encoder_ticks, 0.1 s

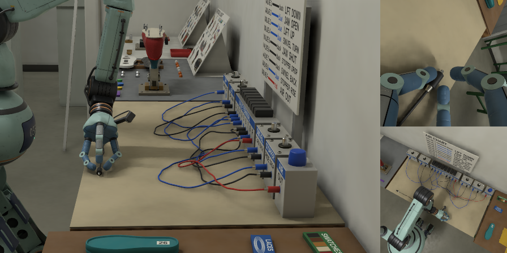R joints 5 50 135 75 -58 75, 279 -238 808, 2 -83 -56, -86 -31 42, 22, tips 0 -19 147, 16 9 147, -17 9 147. Torso joints 280. Base. Camera 401 -1763 1344, 7 96 -28, 100 -6 2
2110,2617,3583,2898,1392,2897,22,0,-19,147,16,9,147,-17,9,147,280,0,0,2048

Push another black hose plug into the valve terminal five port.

2108,2627,3585,2888,1382,2912,22,0,-19,147,16,9,147,-16,9,146,280,0,0,2048
